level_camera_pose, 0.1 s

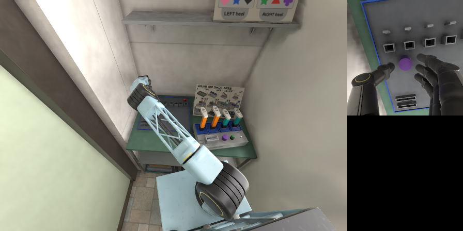R -229 883 882, 5 100 3, 97 -4 -24, 54, tips 0 -39 176, 30 37 178, 0 38 178, -30 38 178. Base. Camera 951, 0 77 64, 100 0 0
R443721470505600503597496476054t500500500i500500500m500500500r500500500 B500500500

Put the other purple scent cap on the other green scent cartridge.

R443721470504600504597497477054
